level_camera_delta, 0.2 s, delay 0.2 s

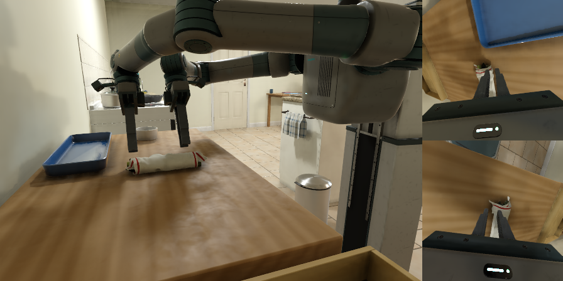R -81 183 720, 14 89 -43, 26 -46 -85, 26. L -222 183 671, 14 89 -44, -26 46 85, 16. Base. Camera 235, 0 24 97, 100 2 0

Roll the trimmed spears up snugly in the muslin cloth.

R504486492524500508526 L506487492525500507536 B500500500
